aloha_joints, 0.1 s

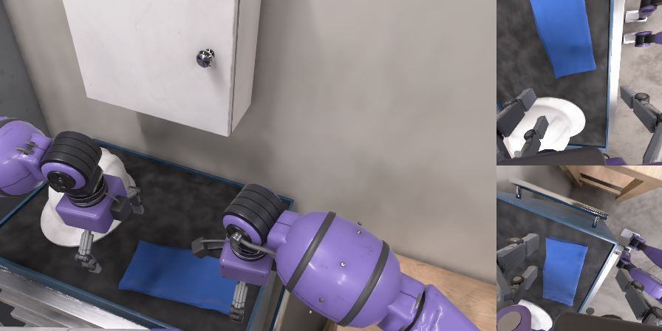R joints 120 80 -63 128 -76 94 -20, 472 -131 1106, 16 2 -99, -98 -12 -16, 128. L joints 120 83 -62 130 106 -96 -6, 459 153 1114, 16 2 -99, -98 -12 -16, 128. Torso joints 408. Camera 112 -208 1740, 72 19 -67, 33 -94 8
[2.101, 1.449, -1.084, 2.266, 1.849, -1.682, -0.113, 1.00, 2.087, 1.401, -1.095, 2.234, -1.322, 1.637, -0.343, 1.00, 0.408]

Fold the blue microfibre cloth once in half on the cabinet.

[2.105, 1.482, -1.067, 2.225, 1.893, -1.714, -0.175, 1.00, 2.084, 1.455, -1.073, 2.206, -1.269, 1.667, -0.415, 1.00, 0.408]
